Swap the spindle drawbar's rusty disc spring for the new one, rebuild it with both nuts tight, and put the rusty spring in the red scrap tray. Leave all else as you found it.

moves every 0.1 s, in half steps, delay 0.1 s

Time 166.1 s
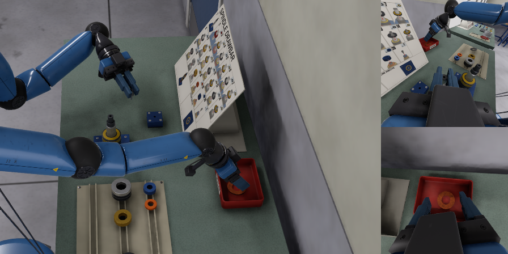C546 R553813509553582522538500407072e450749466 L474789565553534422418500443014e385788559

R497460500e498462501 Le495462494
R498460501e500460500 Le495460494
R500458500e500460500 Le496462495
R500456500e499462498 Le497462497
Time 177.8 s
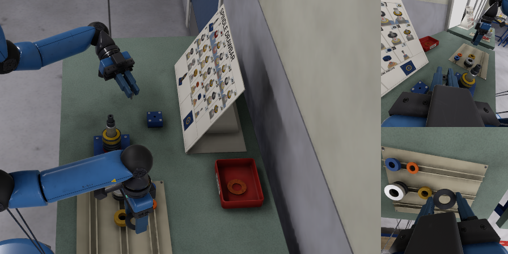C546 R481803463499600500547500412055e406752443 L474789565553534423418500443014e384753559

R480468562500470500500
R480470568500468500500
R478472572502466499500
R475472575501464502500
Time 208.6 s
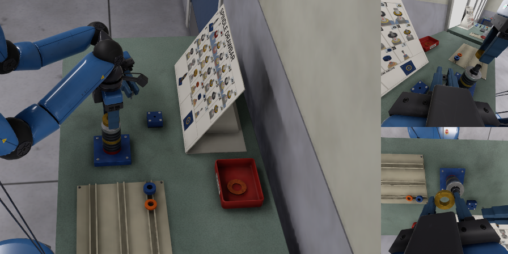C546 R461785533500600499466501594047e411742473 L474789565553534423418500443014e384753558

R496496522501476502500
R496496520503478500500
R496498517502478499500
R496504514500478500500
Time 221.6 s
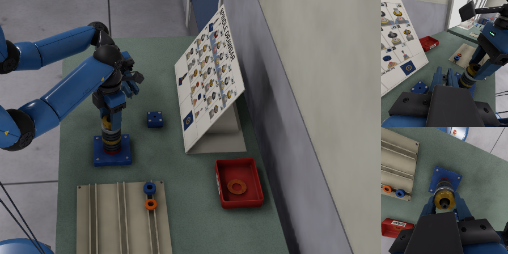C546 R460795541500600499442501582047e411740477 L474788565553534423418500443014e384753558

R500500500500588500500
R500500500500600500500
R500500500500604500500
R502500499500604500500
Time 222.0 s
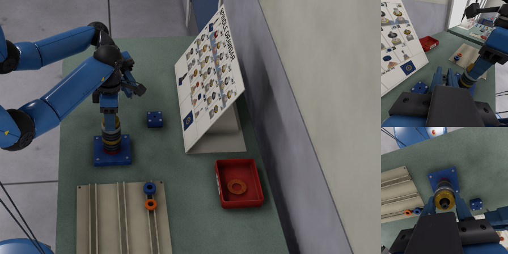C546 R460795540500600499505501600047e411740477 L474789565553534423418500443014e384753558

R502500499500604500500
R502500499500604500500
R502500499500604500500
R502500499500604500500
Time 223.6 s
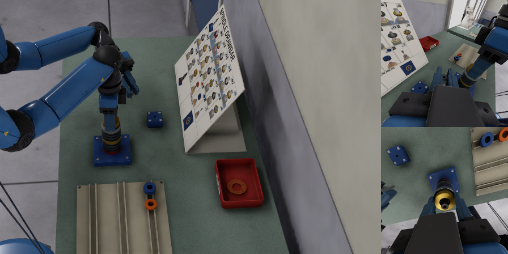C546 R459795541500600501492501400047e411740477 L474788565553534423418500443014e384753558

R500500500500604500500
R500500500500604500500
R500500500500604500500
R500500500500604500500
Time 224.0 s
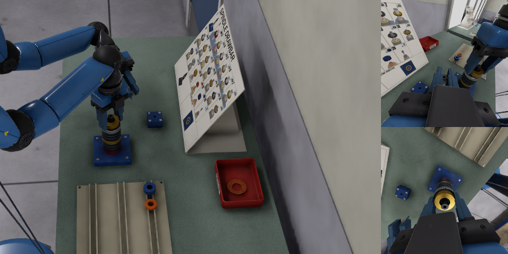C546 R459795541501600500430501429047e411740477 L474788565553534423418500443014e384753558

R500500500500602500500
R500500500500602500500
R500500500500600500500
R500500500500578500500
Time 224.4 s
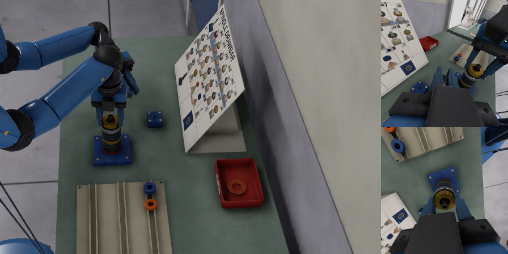C546 R459795541500600500400501509047e411740477 L474788565553534423418500443014e384753558

R500498500500550500500
R500498500500526500500
hold
hold
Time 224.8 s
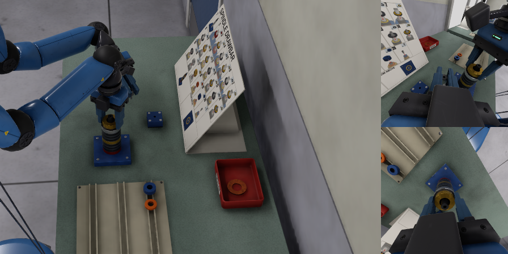C546 R460795541500600499409501541047e411740477 L474789565553534423418500443014e384753558

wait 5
R500496500500500500514
R500496500500500500512
hold
hold
hold
hold
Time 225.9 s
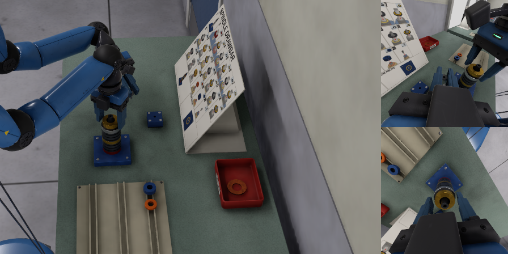C546 R460795541500600500409501541060e411740477 L474788565553534423418500443014e384753558

R500500500500494500500
R500500500500478500500
R500500500500454500500
R499500498500424500500
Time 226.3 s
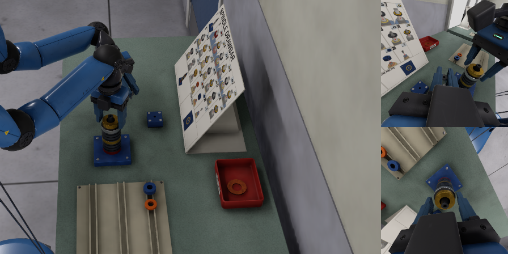C546 R460795541500600500404501529059e411740477 L474789565553534423418500443014e384753558

R499500498500404500500
R500500500500398500500
R500500500500396500500
R500500500500396500500
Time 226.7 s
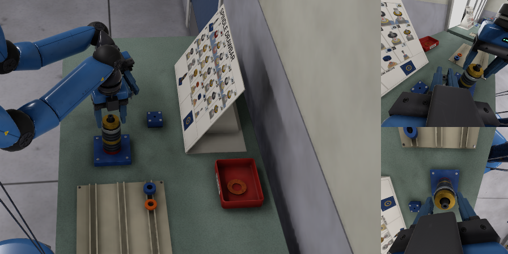C546 R459795541501600500409501459059e411740477 L474789565553534423418500443014e384753558

R499500498500398500500
R499500498500398500500
R500500500500396500500
R500498500500396500500
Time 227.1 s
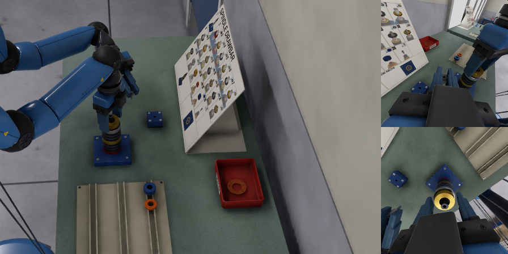C546 R459795541501600501465501406059e411740477 L474789565553534423418500443014e384753558

R500498500498396501500
R499500498498396501500
R500500500500396500500
R500500500500398500500
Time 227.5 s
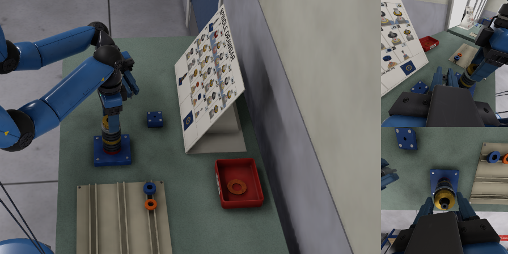C546 R459795540500600500543500410059e411740477 L474789565553534423418500443014e384753558

R500500500500398500500
R500500500500396500500
R500498500500396500500
R500498500500396500500
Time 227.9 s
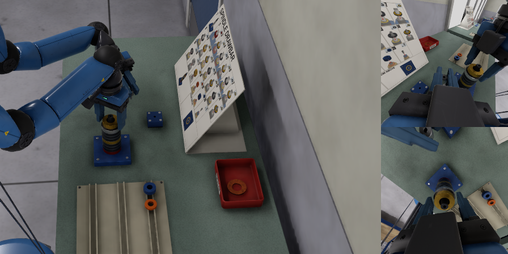C546 R459795540500600500594500467059e411740477 L474789565553534423418500443014e384753558

R500500500500396500500
R499500498500398500500
R499500498500398500500
R500500500500396500500
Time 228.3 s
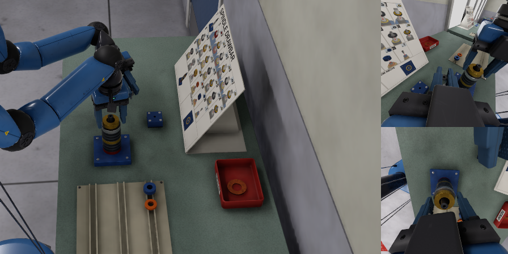C546 R460795540499600500590501543059e411740477 L474789565553534423418500443014e384753558

R498500501500396500500
R498498501500396500500
R499498498500396500500
R500498500500398500500
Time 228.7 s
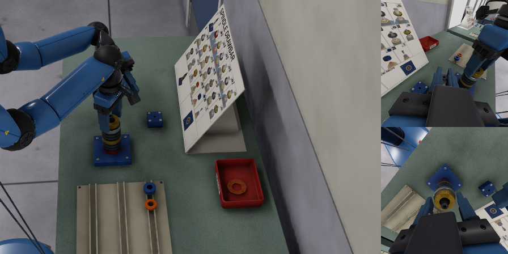C546 R460795540500600499541501591059e411740477 L474789565553534423418500443014e384753558

R500500500500398500500
R500500500500396500500
R500500497500408500500
R499498498500436500500
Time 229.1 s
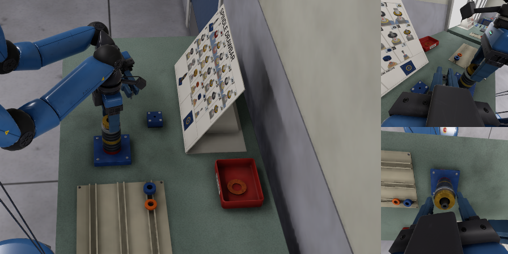C546 R460795541500600499456501590059e411740477 L474789565553534423418500443014e384753558

R499498498501464502500
R500500500501486502500
hold
hold
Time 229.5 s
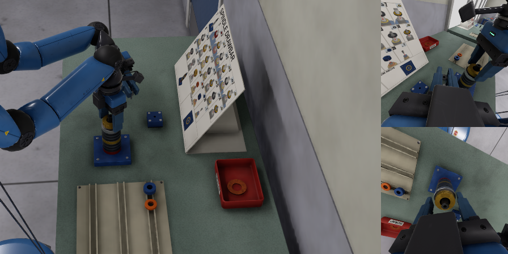C546 R460795540500600500436500577059e411740477 L474789565553534423418500443014e384753558

R500498500500500500460
R500498500500500500460
R499500498500500500460
R499500498
R500500500500500500460
R502498499499500498490
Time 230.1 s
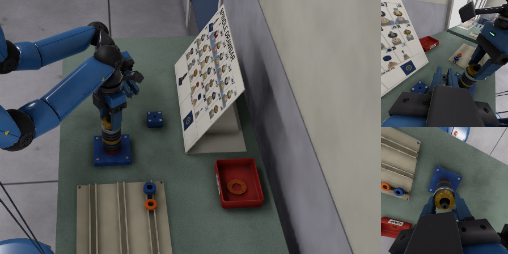C546 R460795541499600500436500577047e411740477 L474789565553534423418500443014e384753558

R502498499499508498490
R502498499500522500490
R502498499499546498500
R502498499499576498500
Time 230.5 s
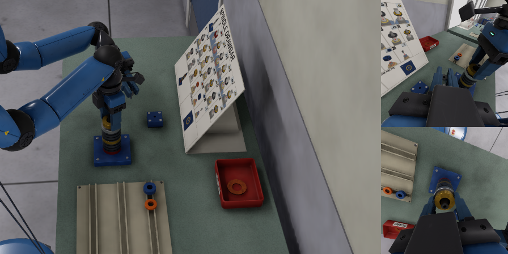C546 R460795541500600500446500584047e411740477 L474789565553534423418500443014e384753558

R502498499499596498500
R502498499499602498500
R502498499499604498500
R502498499499604498500
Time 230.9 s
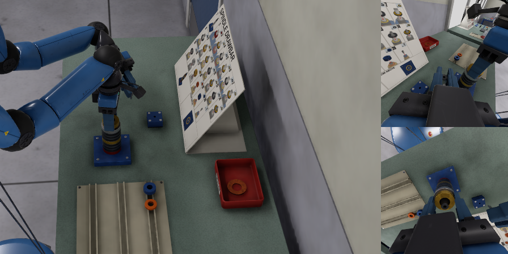C546 R460795540499600500514500599047e411740477 L474789565553534423418500443014e384753558

R502498499500604500500
R502498499500604500500
R502500499500604500500
R502500499498604501500
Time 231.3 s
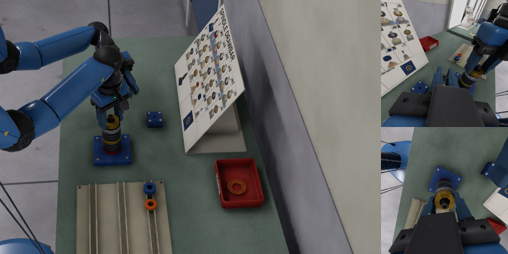C546 R459795540500600501581500559047e411740477 L474789565553534423418500443014e384753558

R502500499498604501500
R502498499498604501500
R502498499498604501500
R500500497498604501500
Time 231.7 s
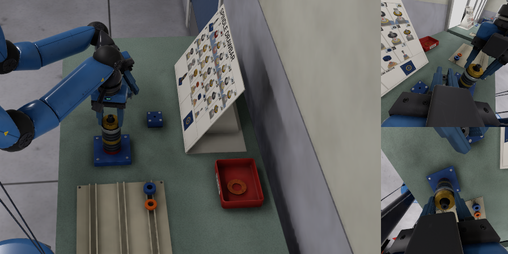C546 R459795540500600500599500484047e411740477 L474789565553534423418500443014e384753558

R499500498500604500500
R499500498500604500500
R499500498500604500500
R500500500500604500500
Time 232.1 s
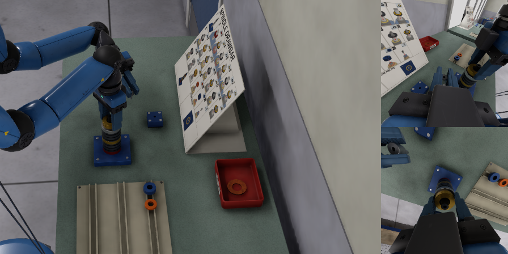C546 R459795540500600500558500418047e411740477 L474789565553534423418500443014e384753558

R500500500500604500500
R500500500500604500500
R500500500500604500500
R500500500500602500500
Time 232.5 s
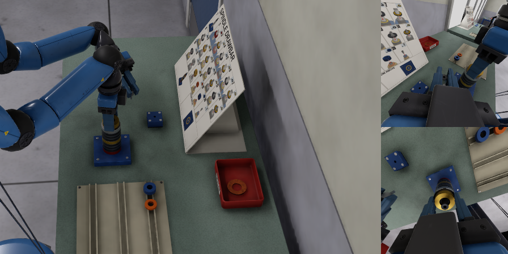C546 R459795541500600500482500402047e411740477 L474788565553534423418500443014e384753558

R500500500500602500500
R500500500500604500500
R500500500500604500500
R500500500500604500500
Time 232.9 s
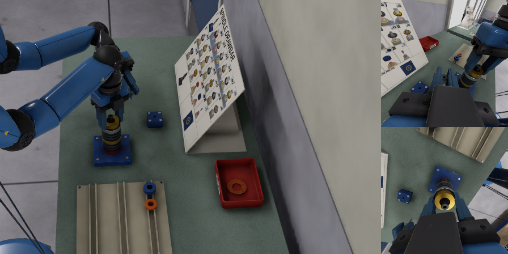C546 R459796541500600500417500444047e411740477 L474788565553534423418500443014e384753558

R500500500500604500500
R500500500500604500500
R500500500500590500500
R501500502500562500500
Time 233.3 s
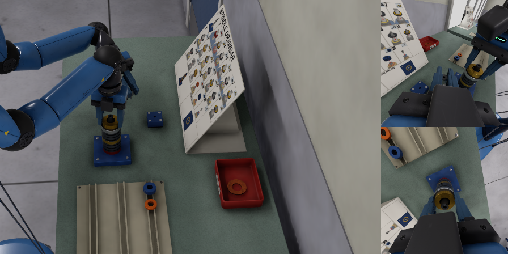C546 R459796541500600500402500518047e411740477 L474788565553534423418500443014e384753558

R501500502500536500500
R501500502500516500500
hold
hold
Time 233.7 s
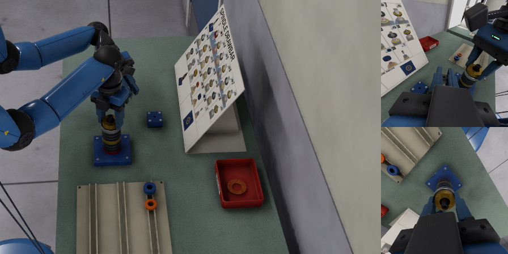C546 R460796541500600500409500541047e411740477 L474788565553534423418500443014e384753558

R501500502500500500515
R501500502500500500512
hold
hold
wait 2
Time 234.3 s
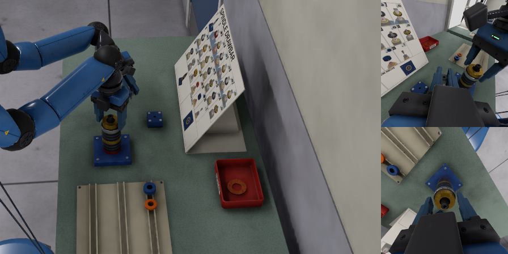C546 R460796541500600500409500541061e411740477 L474788565553534423418500443014e384753558

R499498498500498500500
R499498498500486500500
R499498498500468500500
R500500500500438500500
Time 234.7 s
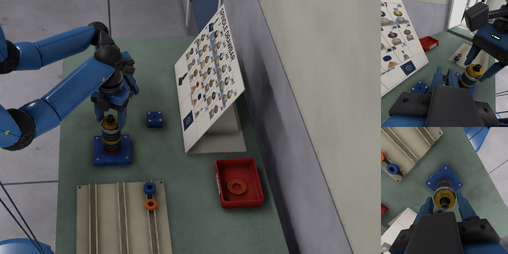C546 R460796541500600500407500537059e411740477 L474789565553534423418500443014e384753558

R500500500500412500500
R500500500500400500500
R500500500500396500500
R500500500500396500500
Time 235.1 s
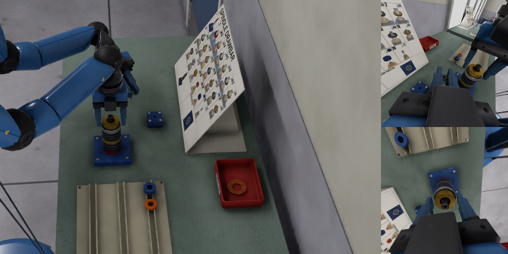C546 R460796541500600500402500478059e411740477 L474789565553534423418500443014e384753558

R499498498500396500500
R497498500500396500500
R497500500500398500500
R500500500500398500500
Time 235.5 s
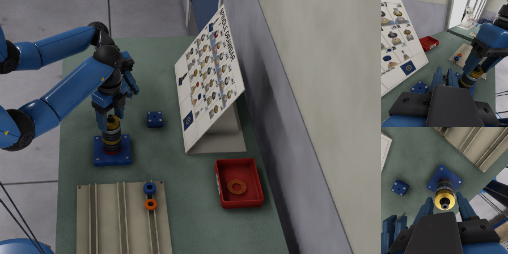C546 R459795541500600500448500415059e411740477 L474789565553534423418500443014e384753558

R500500500500396500500
R500500500500396500500
R500500500500396500500
R499498498500398500500
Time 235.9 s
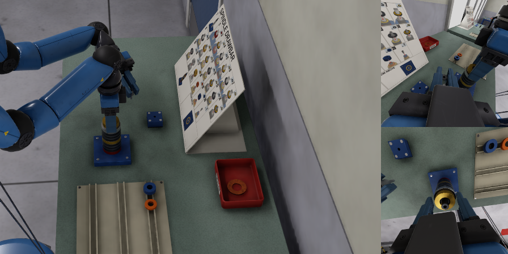C546 R459796541500600500524500403059e411740477 L474789565553534423418500443014e384753558

R499500498500398500500
R499500498500396500500
R500498500498396501500
R500498500500396500500
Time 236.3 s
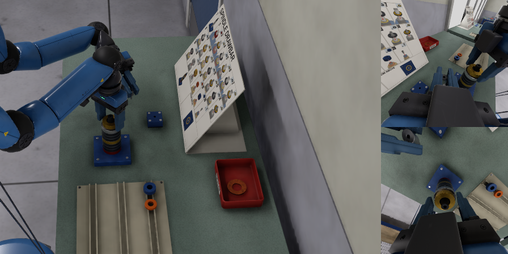C546 R459796540500600501580500440059e411740477 L474789565553534423418500443014e384753558

R500498500500396500500
R500500497500398500500
R500500500500398500500
R500500500500396500500
